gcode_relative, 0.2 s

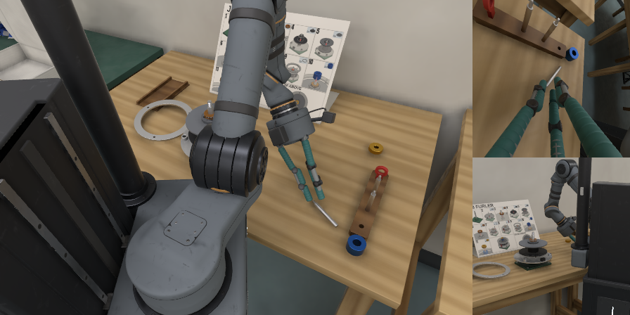R 320 250 40, 33 -58 -74, 37 -65 67, 21. Base. Camera 174 -219 631, -5 71 -70, 100 1 -6

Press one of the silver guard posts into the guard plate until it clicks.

G91 G1 X5.0 Y-9.0 Z-13.9
